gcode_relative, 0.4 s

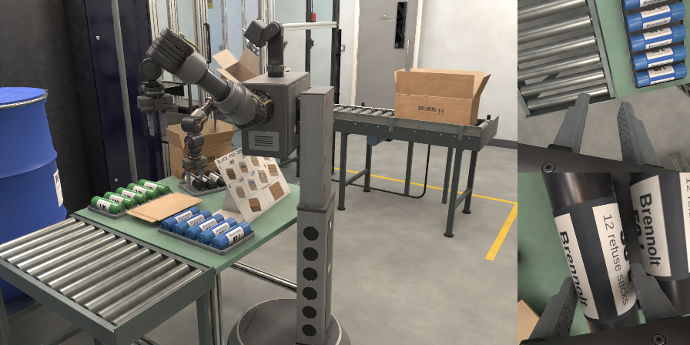R 534 -213 63, 9 -6 -99, -63 -78 -1, 53. L 361 366 462, 0 0 -100, -70 -71 0, 30. Base. Camera -455 1700 826, 31 -90 -32, -95 -32 -2

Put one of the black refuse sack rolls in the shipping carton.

T1 G91 G1 X-35.4 Y28.6 Z55.9 A0.0 B0.0 C0.0 S43.2
